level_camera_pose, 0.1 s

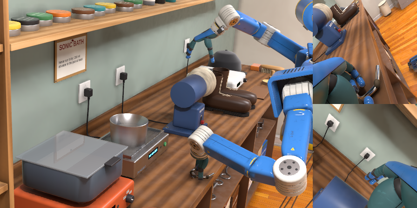R 224 460 2040, 0 100 0, -88 0 48, 96, tips 15 -12 123, 21 106 124, 4 106 125. L 218 807 1589, 0 100 0, -8 0 -100, 13, tips 18 -27 107, 18 -67 108, 6 -43 74. Camera 812, 2 32 95, 100 -7 0
R556615760500600500412500548096t500500500i500500500m500500500 L555702647500600500492500400013t500500500i500500500m500500500

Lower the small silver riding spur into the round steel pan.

L555704647500600500491500400013m500500501
